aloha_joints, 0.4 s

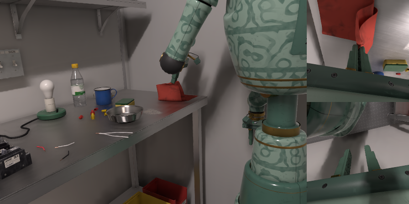R joints 4 -2 -50 59 21 -72 115, 210 -27 712, -1 0 -100, 71 71 -1, 30. L joints 15 26 -22 108 57 -130 117, 426 298 1001, 24 25 -94, -73 68 0, 3. Torso joints 514. Camera -807 570 1212, 96 -13 -24, -15 -99 -7
[0.266, 0.447, -0.382, 1.888, 0.997, -2.264, 2.037, 0.03, 0.061, -0.028, -0.881, 1.024, 0.368, -1.263, 2.011, 0.28, 0.514]

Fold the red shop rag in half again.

[0.260, 0.342, -0.430, 1.905, 0.965, -2.370, 2.132, 0.01, 0.061, -0.029, -0.881, 1.023, 0.367, -1.263, 2.011, 0.28, 0.514]
